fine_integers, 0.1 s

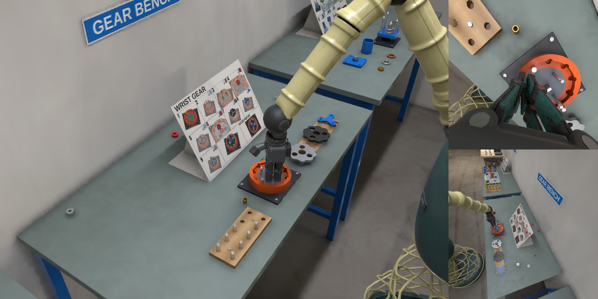R 649 -79 79, 0 0 -100, 26 -97 0, 3. Base. Camera 569 972 1019, 18 -76 -62, -98 -22 -1
64858,-7945,7905,31119,4102,-54,328,0,0,0

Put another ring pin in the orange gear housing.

64872,-7969,7484,31124,4098,-24,1,4,0,4
